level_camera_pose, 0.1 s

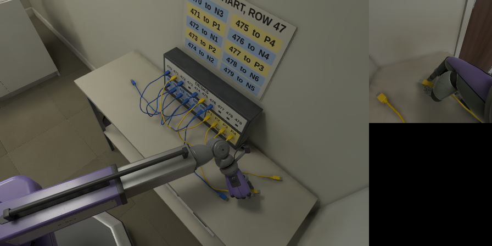R 297 821 262, 64 77 5, 8 0 -100, 0, tips 14 35 121, 16 59 122, 7 32 71, -8 28 65, -17 31 57. Base. Camera 873, 4 82 56, 100 -5 0
R574705316564577505508500400000t500500500i500500500m500500500r500500500l500500500 B500500500

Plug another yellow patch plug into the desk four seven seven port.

R561703321563577512518501402000t504520492i503483494r500500499l500500501
